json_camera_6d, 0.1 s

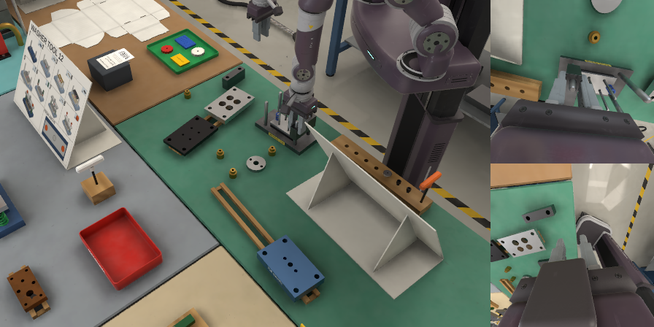R 55 -447 1687, 0 67 74, 71 -52 48, 30. L 160 -114 1498, 0 67 74, -71 -52 47, 26. Base. Camera 1974, 0 -67 -74
{"right": {"position": [0.055, -0.447, 1.687], "rotation": [-0.704, -0.527, 0.476, 0.710, -0.518, 0.477], "gripper": 0.030}, "left": {"position": [0.160, -0.114, 1.498], "rotation": [-0.703, 0.526, -0.479, -0.712, -0.518, 0.474], "gripper": 0.026}, "base": [0.000, 0.000, 0.000]}

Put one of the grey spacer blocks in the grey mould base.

{"right": {"position": [0.055, -0.447, 1.687], "rotation": [-0.704, -0.527, 0.475, 0.710, -0.519, 0.476], "gripper": 0.030}, "left": {"position": [0.159, -0.104, 1.509], "rotation": [-0.703, 0.528, -0.476, -0.711, -0.517, 0.476], "gripper": 0.000}, "base": [0.000, 0.000, 0.000]}
